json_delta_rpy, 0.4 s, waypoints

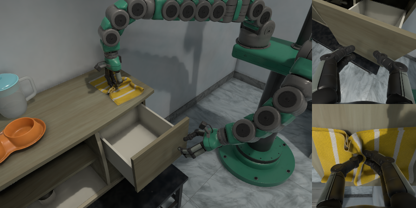R 804 -506 818, 4 -1 -100, 0 -100 1, 0, tips 0 -10 145, 12 5 147, -12 5 146. L 804 -89 738, 35 -74 -57, -91 -43 0, 42, tips 0 30 146, 12 -29 147, -12 -29 146. Camera 1279 233 1407, -55 -55 -64, -70 72 -2

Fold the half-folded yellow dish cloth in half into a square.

{"right": {"position": {"x": 0.0, "y": 0.0, "z": -4.0}, "thumb": {"thumb_x": 0.0, "thumb_y": 12.9, "thumb_z": -5.6}, "index": {"index_x": 0.0, "index_y": -10.7, "index_z": -4.5}, "middle": {"middle_x": 0.0, "middle_y": -10.3, "middle_z": -3.9}}, "left": {"position": {"x": 0.1, "y": 0.1, "z": -0.1}, "thumb": {"thumb_x": 0.0, "thumb_y": 0.1, "thumb_z": 0.0}, "index": {"index_x": 0.0, "index_y": 0.0, "index_z": -0.1}, "middle": {"middle_x": 0.0, "middle_y": 0.0, "middle_z": -0.1}}}
